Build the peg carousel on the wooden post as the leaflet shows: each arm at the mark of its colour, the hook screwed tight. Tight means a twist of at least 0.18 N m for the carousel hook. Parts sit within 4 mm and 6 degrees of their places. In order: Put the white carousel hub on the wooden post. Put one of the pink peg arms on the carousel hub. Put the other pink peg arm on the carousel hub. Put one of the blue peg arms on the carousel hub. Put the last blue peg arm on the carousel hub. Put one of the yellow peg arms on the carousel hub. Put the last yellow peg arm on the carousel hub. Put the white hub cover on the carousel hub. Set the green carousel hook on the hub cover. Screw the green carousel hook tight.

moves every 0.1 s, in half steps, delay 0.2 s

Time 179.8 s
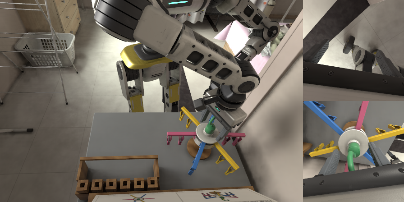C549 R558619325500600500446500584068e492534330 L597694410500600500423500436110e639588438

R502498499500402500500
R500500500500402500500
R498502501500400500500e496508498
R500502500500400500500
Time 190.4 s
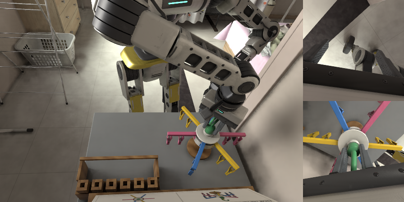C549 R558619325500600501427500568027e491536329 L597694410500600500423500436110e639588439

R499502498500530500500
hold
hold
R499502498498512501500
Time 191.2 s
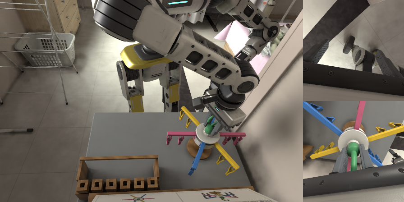C549 R558619326500600500460500592026e492534330 L597694410500600500423500436110e639588439

hold
hold
hold
R499500498498500501540
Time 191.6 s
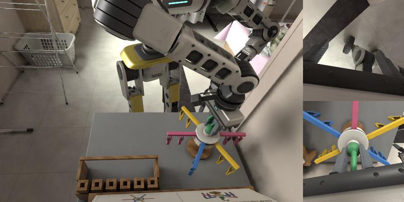C549 R558619325500600501472500596026e492533330 L597694410500600500423500436110e639588439

R499500498498500501540
R500500500500500500530
hold
R501498502500492500500
R500500500500456500500
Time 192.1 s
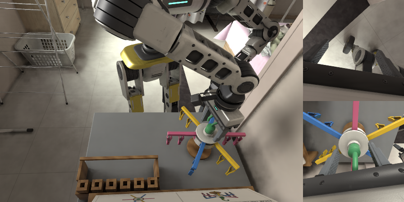C549 R557619325500600500472500596067e492533330 L597694410500600500423500436110e639588438

R500500500500416500500
R500500500500398500500
R500500500500394500500
R500502500500394500500
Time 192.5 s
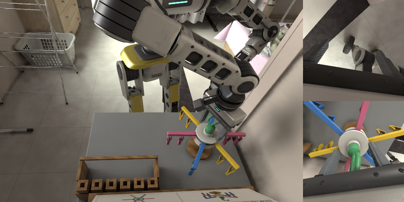C549 R557619325500600500444500583068e492535329 L597694410500600500423500436110e639588439

R500502500500394500500
R500500500500394500500e493508497
R500500500500394500500
R501500502502394499500
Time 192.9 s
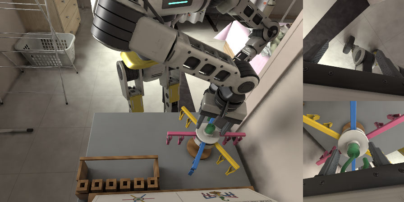C549 R557619325500600500402500519068e490539328 L597694410500600500423500436110e639588439

R500500500502396499500
R500500500499396498500
R500502500499394498500
R500500500500394500500
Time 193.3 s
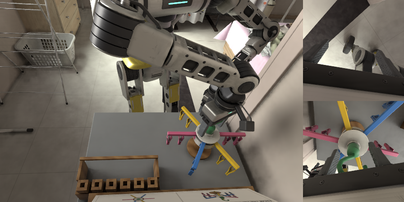C549 R557619325500600501417500444068e489541327 L597694410500600500423500436110e640588439

R500500500500394500495e502506499
R502498499500394500500
R502498499500402500495
R500500500500438500500
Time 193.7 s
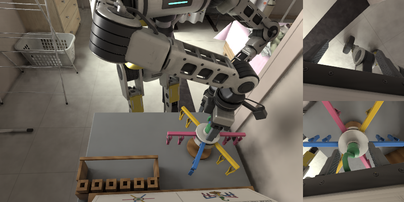C549 R558619325500600500481500402063e488544327 L597694410500600500423500436110e640588439

R500500500500476500500
R501500502
hold
hold
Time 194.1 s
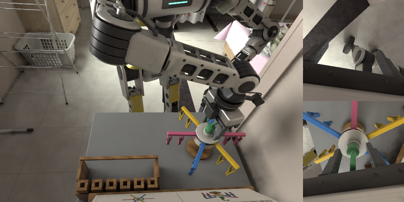C549 R558619325500600500528500404058e488545326 L597694410500600500423500436110e640588439

hold
R500500500500500500495
hold
R500500500500500500495
hold
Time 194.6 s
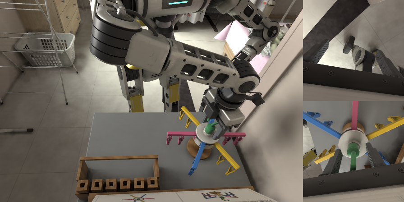C549 R558619325500600500528500404053e488545326 L597694410500600500423500436110e640588439

R500500500500500500495
hold
R500500500500500500495
hold
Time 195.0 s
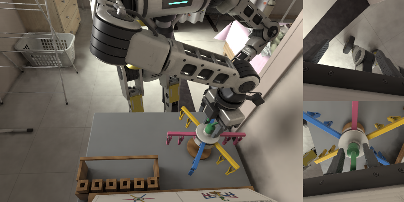C549 R558619325500600500528500404043e488545326 L597694410500600500423500436110e640588439

R500500500500500500495
hold
R500500500500500500495
hold
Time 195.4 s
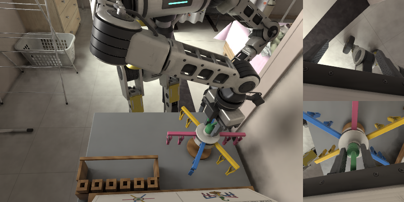C549 R558619325500600500528500404033e488545326 L597694410500600500423500436110e640588439

R500500500500500500495
hold
hold
hold
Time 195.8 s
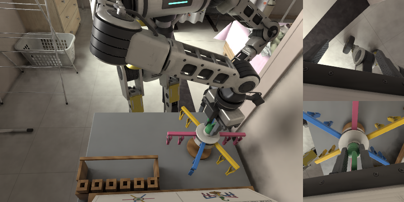C549 R558619325500600500528500404027e488545326 L597694410500600500423500436110e640588439

R500500500500500500495
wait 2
R500502500500516500500
R500502500500530500500
R500502500500536500500
R500504500500532500500
R500504500500520500500
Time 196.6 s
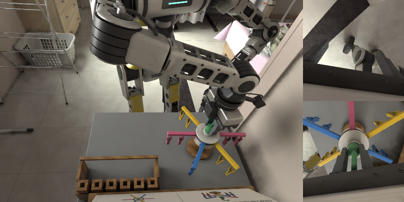C549 R558619325500600500515500401026e488544326 L597694410500600500423500436110e640588439

hold
hold
R500504500500514500500
R499504498500530500500
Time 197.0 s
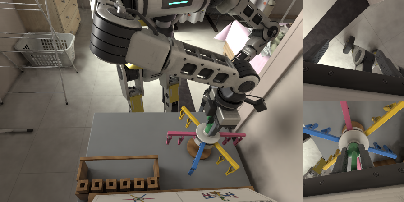C549 R558619325500600500502500400026e488544327 L597694410500600500423500436110e640588439

R499504498500534500500
R499504498500532500500
R499504498500522500500
hold
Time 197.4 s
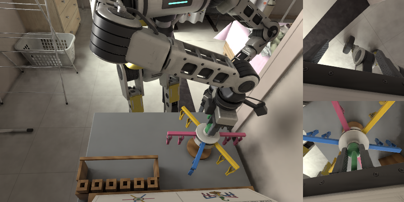C549 R558619325500600500483500401026e488544327 L597694410500600500423500436110e640588439

hold
R500504500500514500500e504492502
R500504500500528500500
R500504500500534500500
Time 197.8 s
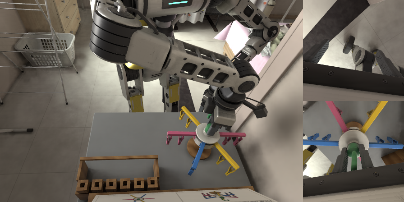C549 R558619325500600500475500403027e488544327 L597694410500600500423500436110e640588439

R499504498500534500500
R499504498500522500500
hold
hold
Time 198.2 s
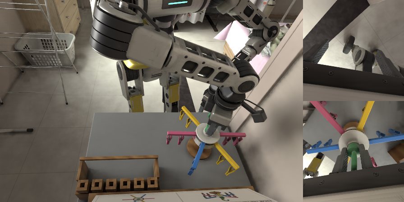C549 R558619325500600500454500411027e489542327 L597694410500600500423500436110e640588439

R500504500500508500492
R500504500500516500500
R500504500500520500500
R500504500500520500500
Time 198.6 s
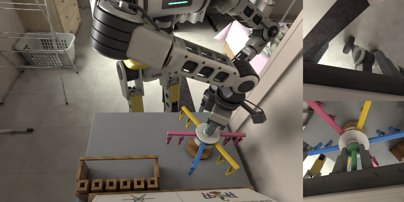C549 R558619325500600500449500414026e489542327 L597694410500600500423500436110e640588439

hold
hold
hold
R500504500502510499500
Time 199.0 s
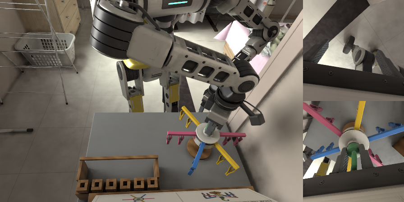C549 R558619325500600500441500419026e489542327 L597694410500600500423500436110e640588439

R500504500502516499500
R500504500500520500500
R500504500500518500500
R500504500500512500500
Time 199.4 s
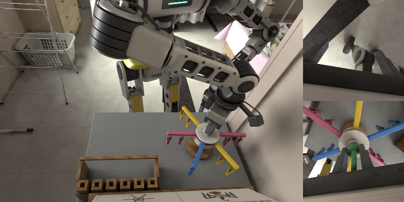C549 R558619325500600500436500423026e489542327 L597694410500600500423500436110e640588439

hold
hold
R500504500500498500500
R500504500500494500500
R500504500500492500500
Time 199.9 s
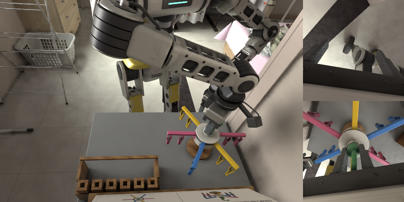C549 R558619325500600500430500428026e489541327 L597694410500600500423500436110e640588439

R500504500500490500500
hold
hold
R500504500500498500540
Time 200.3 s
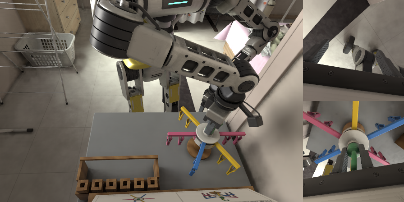C549 R558619325500600500434500425026e489542327 L597694410500600500423500436110e640588439

R500504500500498500540
R500504500500498500540
R500500500500500500511
hold
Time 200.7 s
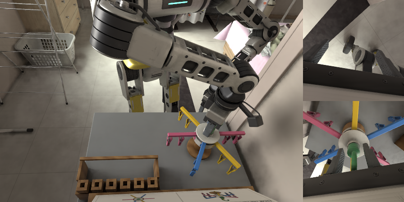C549 R558619325500600500435500424059e489542327 L597694410500600500423500436110e640588439

hold
R499490498500500500503
R499478498500500500513
R502458499
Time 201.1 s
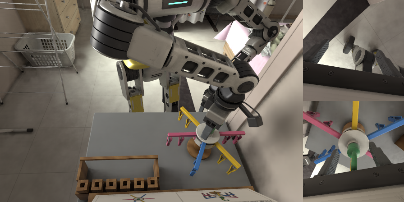C549 R558619326500600500434500424070e489542327 L597694410500600500423500436110e640588439

R502442499500500500512
R499428498
R497422499500500500511
R494424502
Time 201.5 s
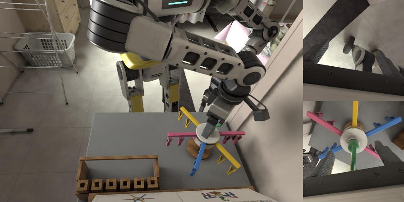C549 R558611325500600500434500425095e488538328 L597694410500600500423500436110e640588439

R489432502500500500504
R471450507
R453468512
R438484515e439480502
